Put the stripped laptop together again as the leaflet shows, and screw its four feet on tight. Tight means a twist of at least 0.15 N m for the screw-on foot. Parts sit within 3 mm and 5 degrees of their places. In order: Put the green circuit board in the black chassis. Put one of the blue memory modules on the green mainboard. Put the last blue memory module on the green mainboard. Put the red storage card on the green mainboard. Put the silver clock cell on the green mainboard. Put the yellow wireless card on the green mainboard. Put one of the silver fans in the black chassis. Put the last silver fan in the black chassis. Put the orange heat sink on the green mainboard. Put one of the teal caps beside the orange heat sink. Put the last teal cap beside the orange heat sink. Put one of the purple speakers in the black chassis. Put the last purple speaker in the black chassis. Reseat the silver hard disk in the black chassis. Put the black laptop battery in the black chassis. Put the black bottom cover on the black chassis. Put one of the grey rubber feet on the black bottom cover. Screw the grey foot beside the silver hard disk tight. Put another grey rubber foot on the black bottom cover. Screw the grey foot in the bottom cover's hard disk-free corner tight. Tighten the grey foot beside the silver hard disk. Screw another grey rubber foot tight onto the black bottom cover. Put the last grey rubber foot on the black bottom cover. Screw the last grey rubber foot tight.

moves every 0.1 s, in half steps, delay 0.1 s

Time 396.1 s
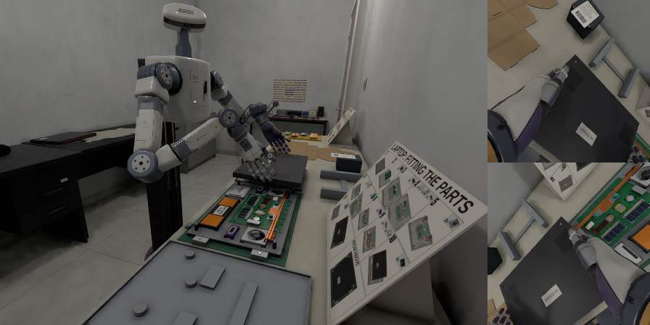C517 R520566472554553565531560426029t555604575i526641600m504654602r482645597l460623585e417566437 L539566528503553415429441460029t556396574i527357597m504346602r482355598l460377586e500549636

R497500516m501492508r501496504 Ll501504504
R501500514m502491509l501497503
Rl501496504
Rr501495505l501497503 L492496488
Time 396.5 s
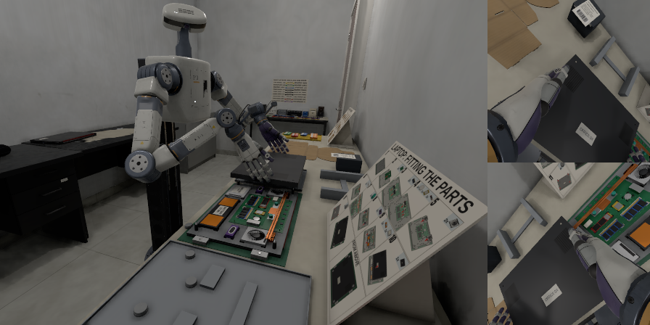C517 R519566473554553565531560426029t555604575i526641600m504654601r482645597l460623585e416566437 L538566528503553415429441461029t556396574i527357597m504347602r482355598l460377585e500549636

Rm502491510r501495506l501496504
Rr501495506
Rm502490510 Lm501506507
Rm502492509l501496505
Rm502492508 B500494500
Lm501506506r501505506l500504504 B500483500
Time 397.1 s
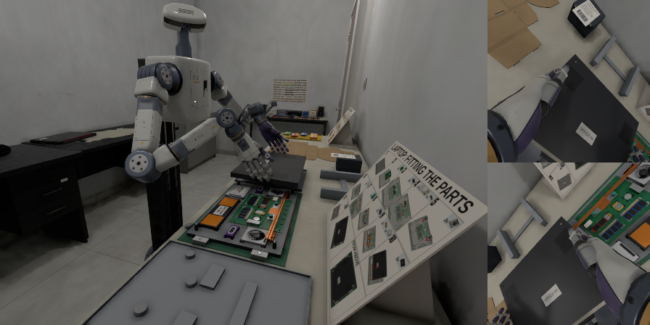C517 R519566473554553565531560426029t555604575i526641600m504654602r482645597l460623585e416566436 L538566528503553415429441461029t556396574i527357597m504346602r482355597l461377585e500549635

Rm502490510l500496504 L493496484493504502500m501505506 B501471501
Rm502491509 Lm501506506 B501460501
Lm501506506 B501451501
L491496482m501505505 B501444501
